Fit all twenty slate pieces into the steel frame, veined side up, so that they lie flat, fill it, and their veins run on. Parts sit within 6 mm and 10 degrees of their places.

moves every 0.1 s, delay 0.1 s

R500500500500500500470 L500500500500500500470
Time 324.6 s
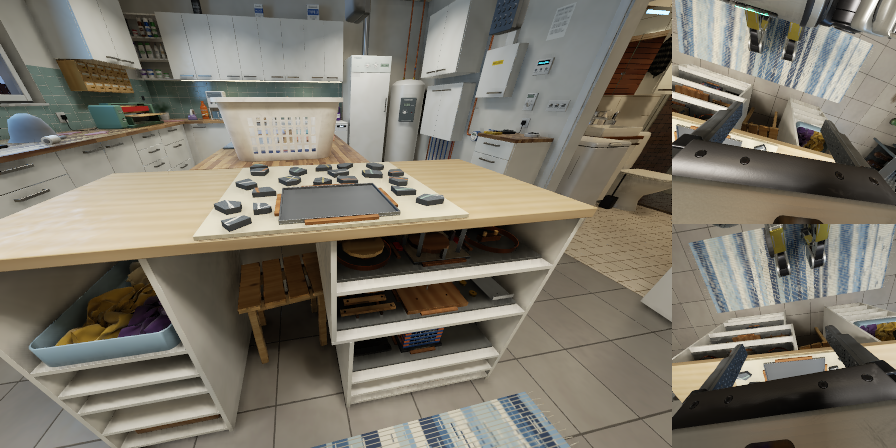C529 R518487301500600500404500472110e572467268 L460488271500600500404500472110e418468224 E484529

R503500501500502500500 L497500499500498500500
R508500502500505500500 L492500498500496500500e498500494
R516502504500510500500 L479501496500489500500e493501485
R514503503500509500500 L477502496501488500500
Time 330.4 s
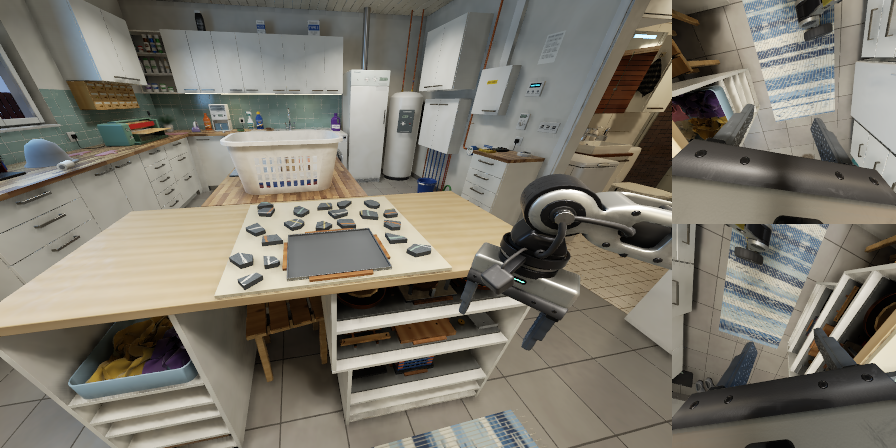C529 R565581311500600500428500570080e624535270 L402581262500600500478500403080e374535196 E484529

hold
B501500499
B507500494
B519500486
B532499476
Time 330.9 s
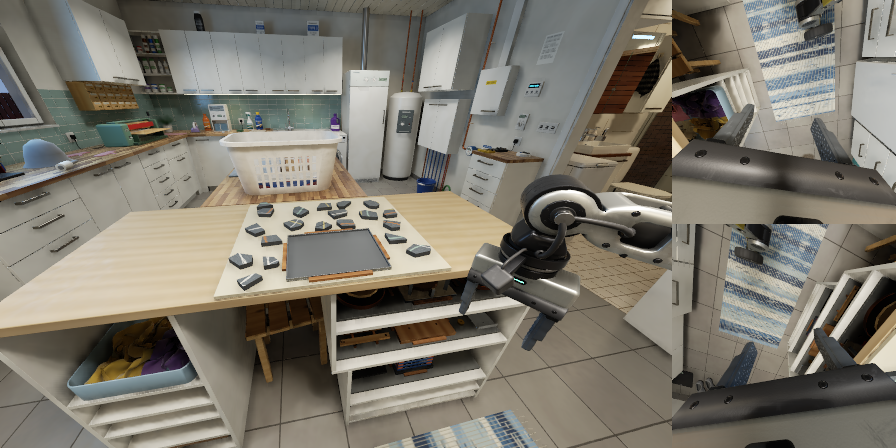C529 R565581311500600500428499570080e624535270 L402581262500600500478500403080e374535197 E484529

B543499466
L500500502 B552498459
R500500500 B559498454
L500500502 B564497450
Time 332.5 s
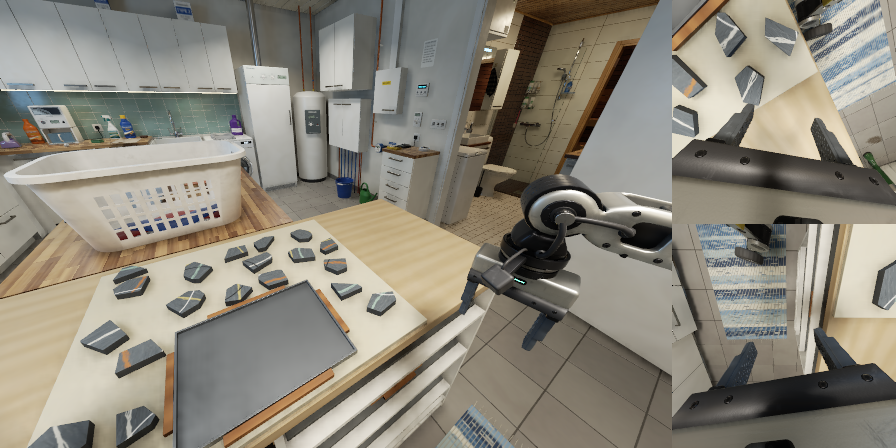C529 R565581310500600500428500570080e624535270 L402581262500600500478500403080e374535196 E484529

hold
hold
hold
E510505
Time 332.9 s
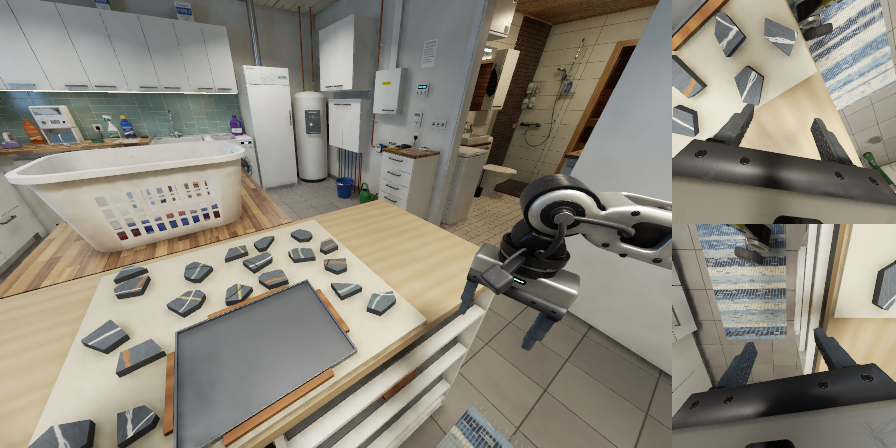C529 R565581311500600500428500570080e624535270 L402580262500600500478500403080e374535196 E484529

E535518
E563532
E581541
E575539
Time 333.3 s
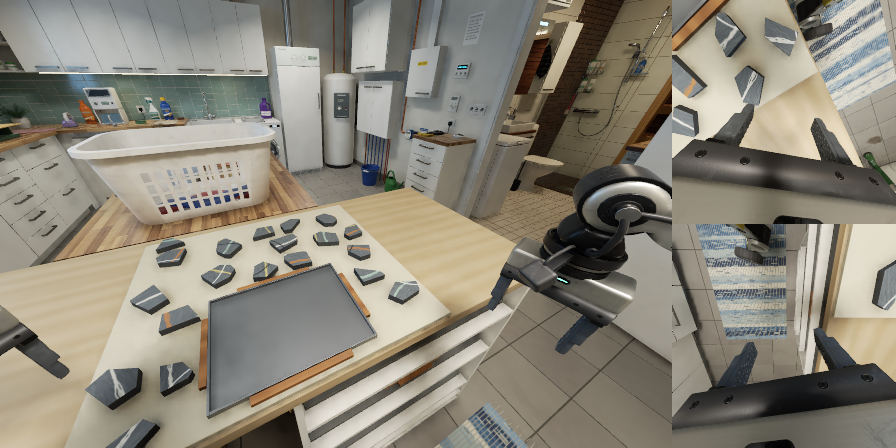C535 R580578297500600500444500583080e630533245 L411578282500600500458500409080e371533223 E496535

E550526
hold
hold
hold
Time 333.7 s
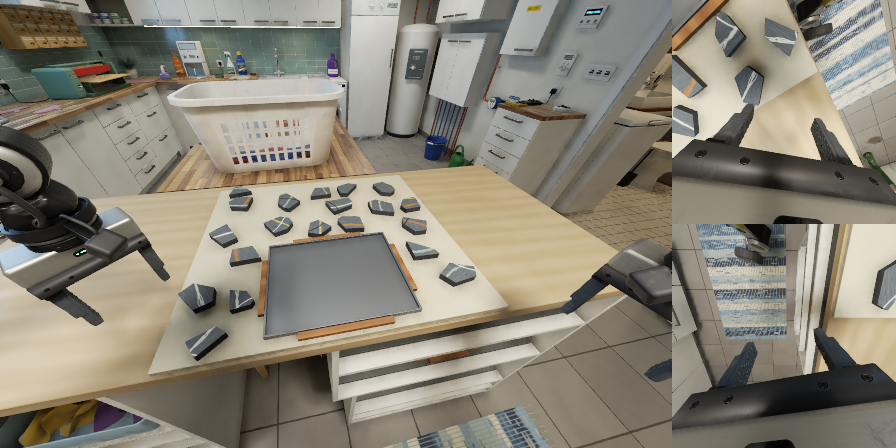C540 R591576283500600500459500591080e631531223 L422576298500600500443500418080e372531247 E506540

hold
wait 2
L502500504500497500480
L506500510500494500500
L514500524500486500500e508474528
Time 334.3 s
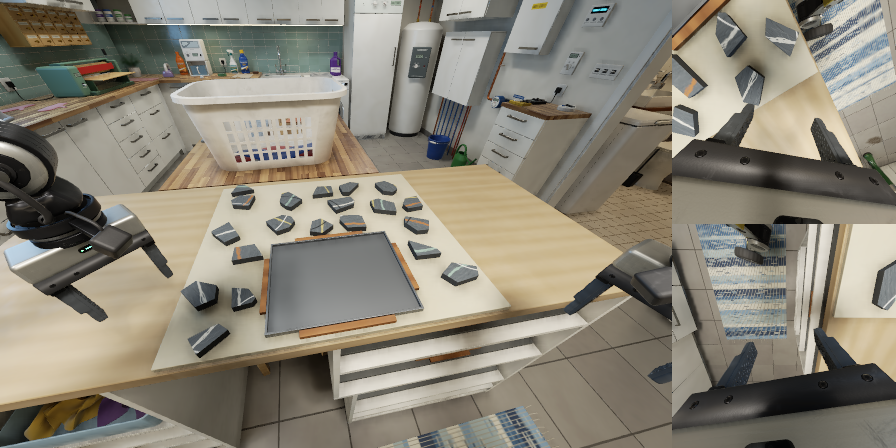C540 R591576283500600500459500591080e631531223 L423576299500600500445500416062e373528249 E506540

L523500537500477500500e515468543
L529503547500471500500e523467552
L532506551500469500500e530470554
L532510552501469500500e535477552
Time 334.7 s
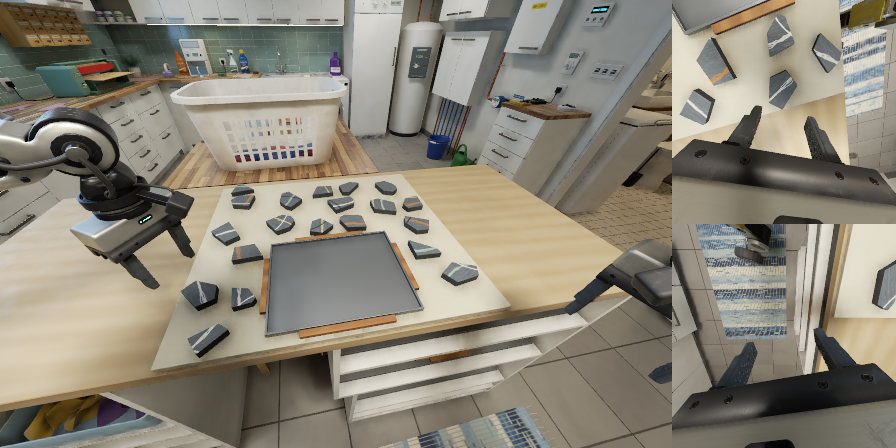C540 R591576283500600500459500591080e631531223 L432577316500600499477499403060e382514270 E506540

L530514550501469499500e536485546
L525515542501474499500
L520515532501480500500
L512512520501487500500
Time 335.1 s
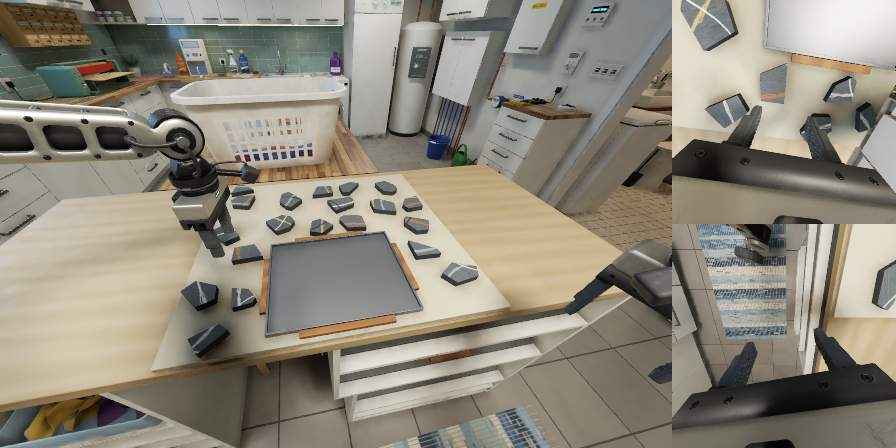C540 R591576283500600500459500591080e631531223 L444583335500600499517499401060e395511287 E506540

L505508510501493500500
L501504504
hold
hold
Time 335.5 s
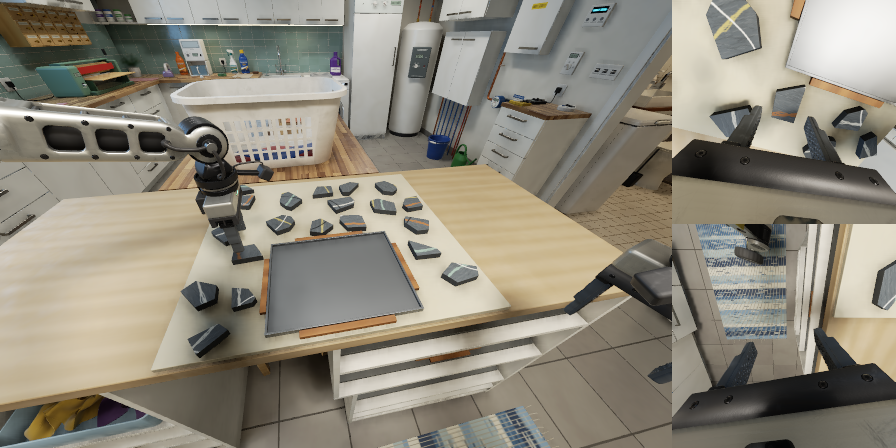C540 R591576283500600500459500591080e631531223 L446586339500600500526500404060e398512289 E506540

hold
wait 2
L500504498
L499510495499501499500
L499520496
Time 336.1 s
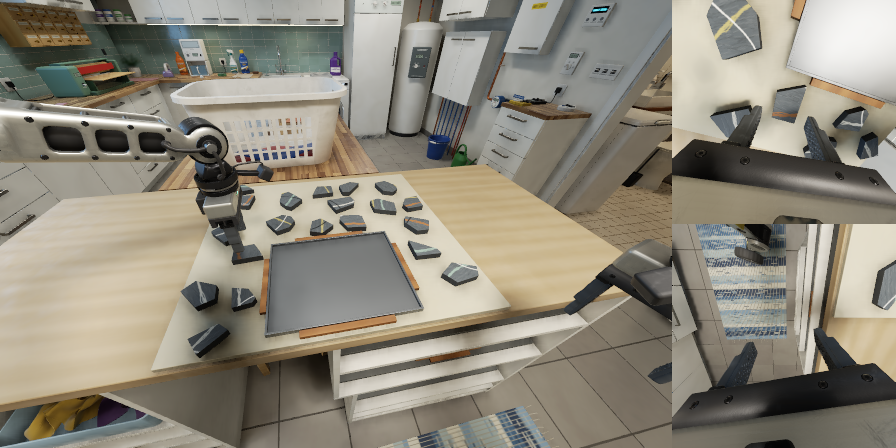C540 R591576283500600500459500591080e631531223 L446587338500600500526500403060e397512289 E506540

L499527499500500500494
L500521500
L500510500
hold
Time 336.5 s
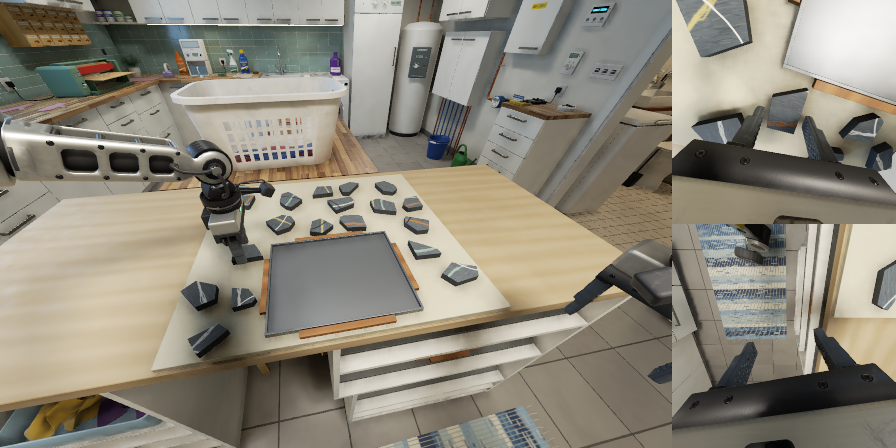C540 R591576283500600500459500591080e631531223 L446595338500600500526500403054e398516290 E506540

hold
L500500500500500500496
hold
L500500500500500500480
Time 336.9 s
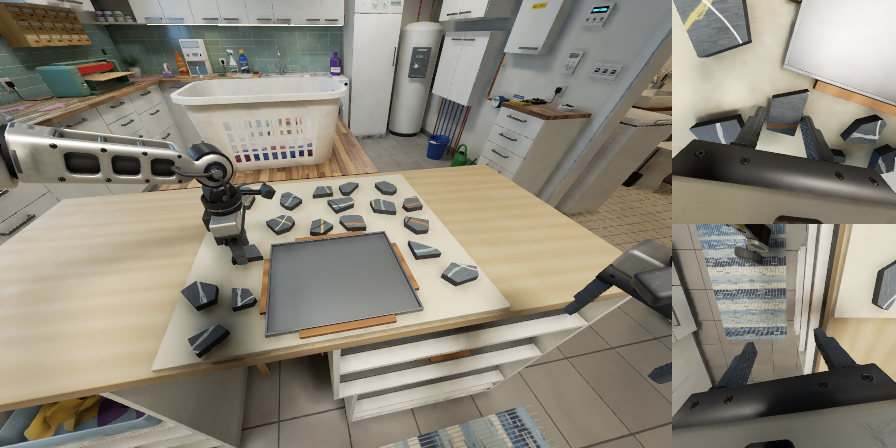C540 R591576283500600500459500591080e631531223 L446596338500600500526500403050e398516290 E506540

hold
hold
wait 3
L500491500
L502483500500499500500
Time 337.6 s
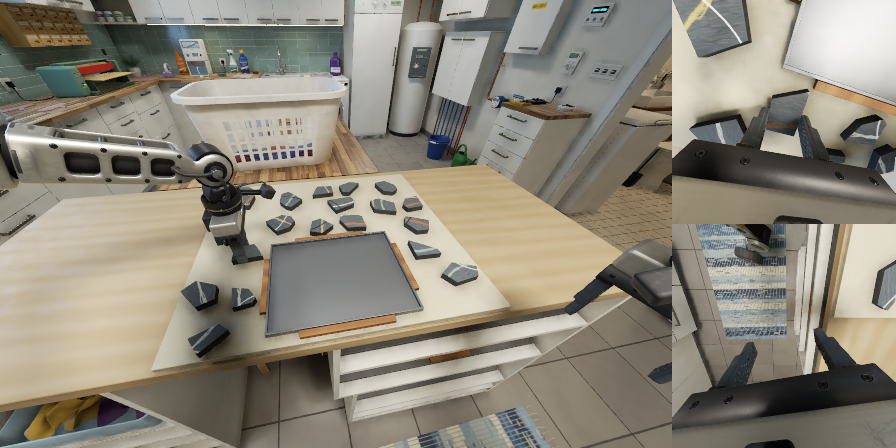C540 R591576283500600500459500591080e631531223 L446596338500600500526500403042e398516291 E506540

L510481499500495500500
L520485499500490500500
L537490499500481500500e524488515
L552494499500472500500e536487521
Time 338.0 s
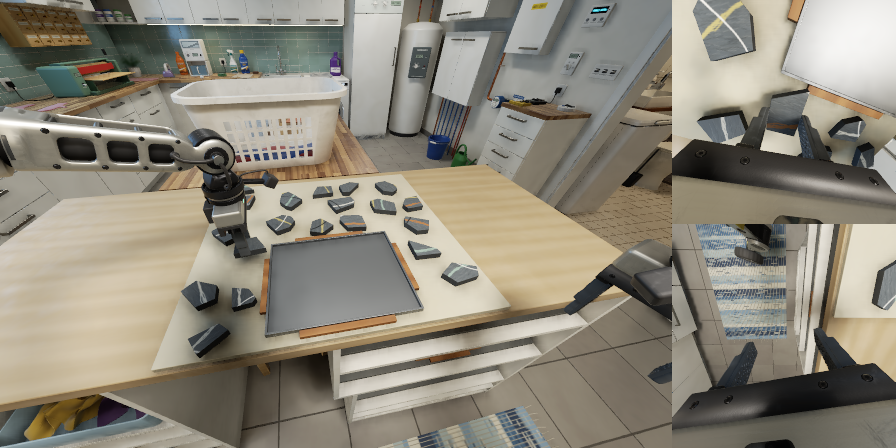C540 R591576283500600500459500591080e631531223 L452589338500600500536500407042e402511293 E506540

L561497499500468500500e545489524
L564499499500466500500e550492523
L565499498500465500500e553494520
L565500498500465499500e555497516
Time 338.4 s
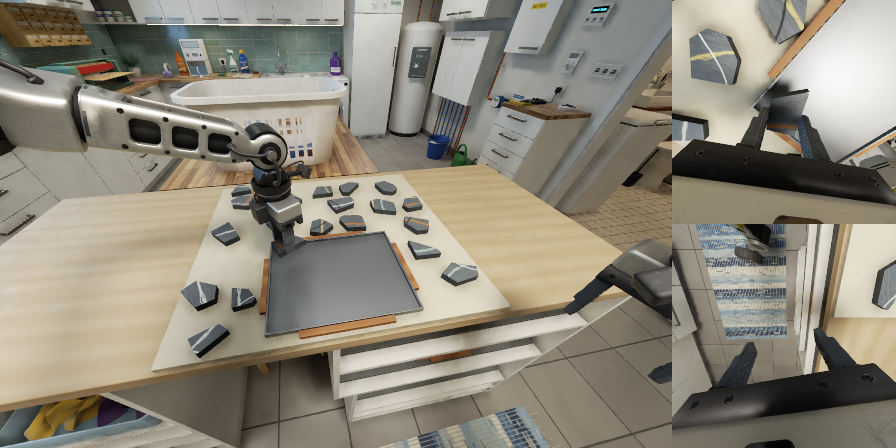C540 R591576283500600500459500591080e631531223 L474588337500600500570500429042e417508301 E506540

L565500498501465499500
L564500499501465500500
L563500499500466500500
L561502498500468500500
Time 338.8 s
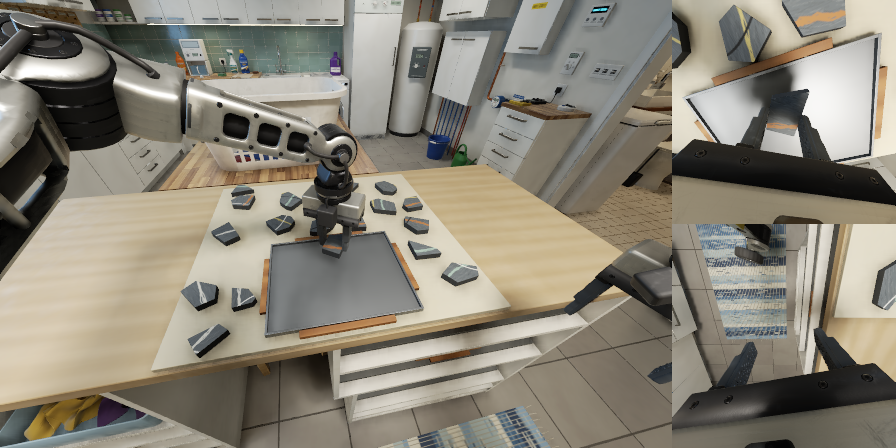C540 R591576283500600500459500591080e631531223 L502588337500600500596500473042e442508306 E506540

L551502498500472499500
L539501499501478499500
L523501500501487500500
L512501500500494500500
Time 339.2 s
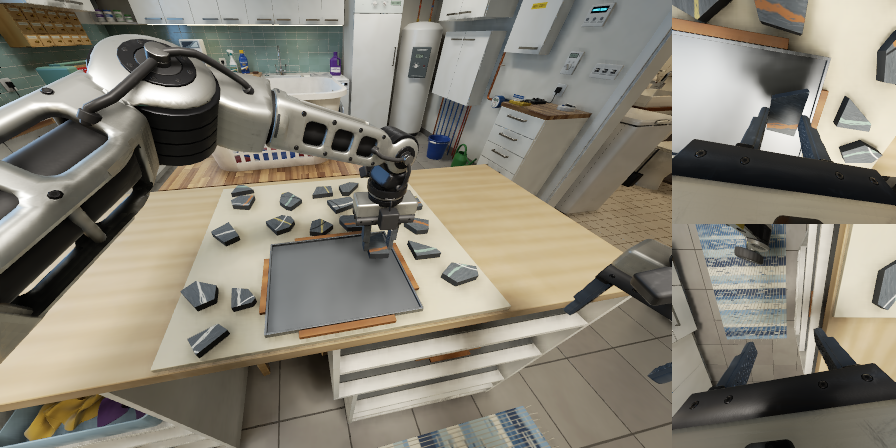C540 R591576283500600500459500591080e631531223 L526588336500600500599500516042e465512305 E506540

hold
hold
hold
hold
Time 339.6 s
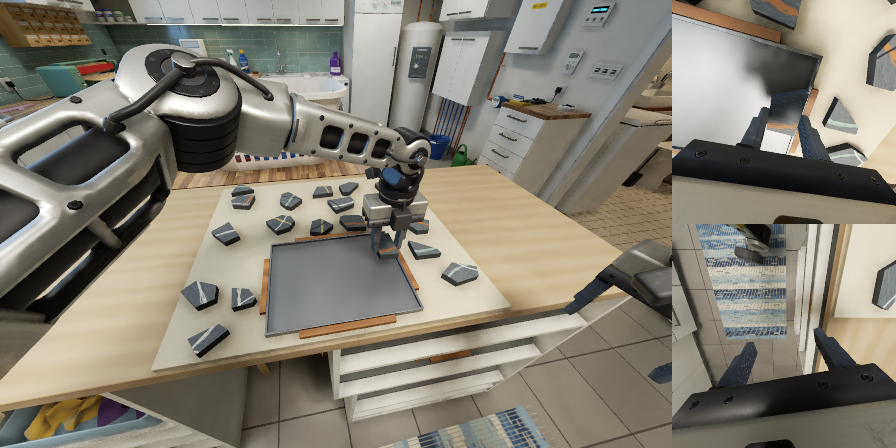C540 R591576283500600500459500591080e631531223 L527589336500600500598500519042e466513305 E506540

hold
L500499500500499500500
hold
hold
L500500500
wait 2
L500503500500501500500
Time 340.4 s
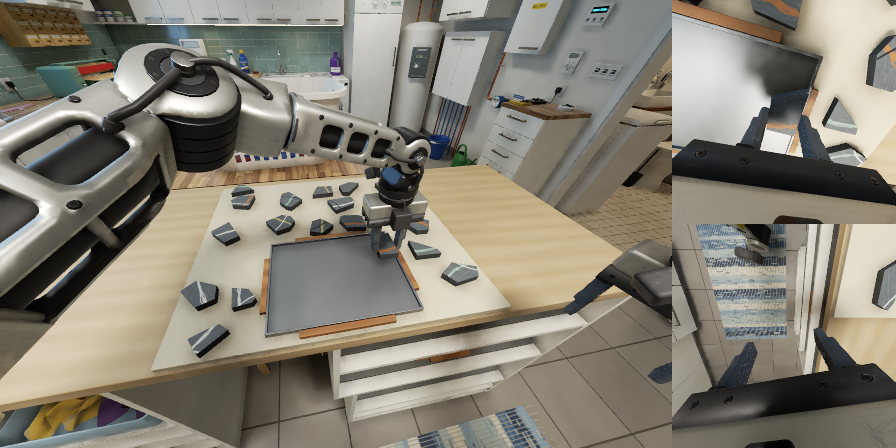C540 R591576283500600500459500591080e631531223 L527589336500600500598500520042e466513305 E506540

L501507500
L501511500
L500513501
L501510501
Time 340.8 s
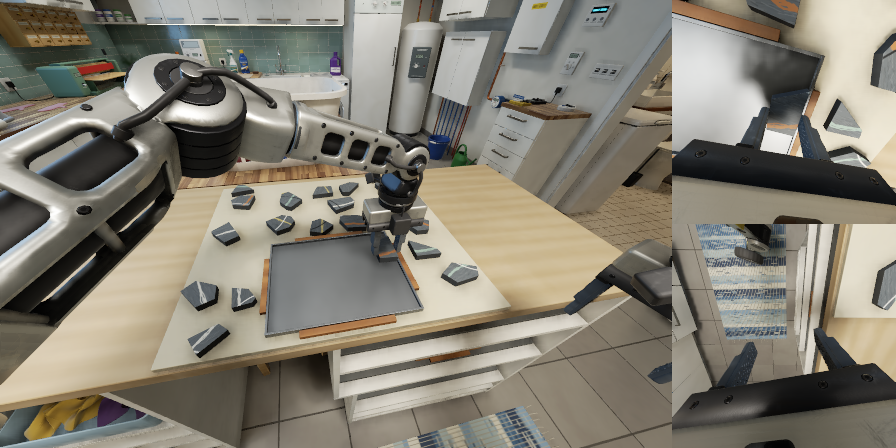C540 R591576283500600500459500591080e631531223 L527593337500600500598500519042e466515306 E506540

L502506500
L502503500501500500500
L501502500501500500514
L501500500500500500507
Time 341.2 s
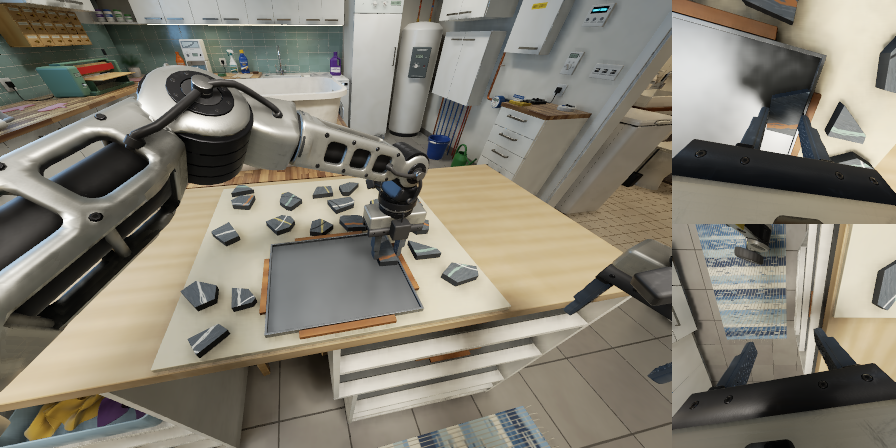C540 R591576283500600500459500591080e631531223 L528595337500600501598500519052e467516306 E506540

hold
L500500500
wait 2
L500491500
L500483500
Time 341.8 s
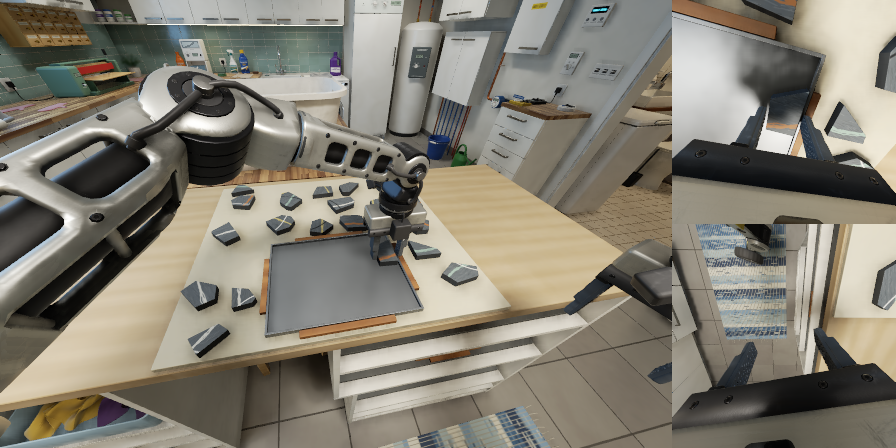C540 R591576283500600500459500591080e631531223 L528595337500600500598500519049e467516305 E506540

L500479500
L500482500
L500489501
hold
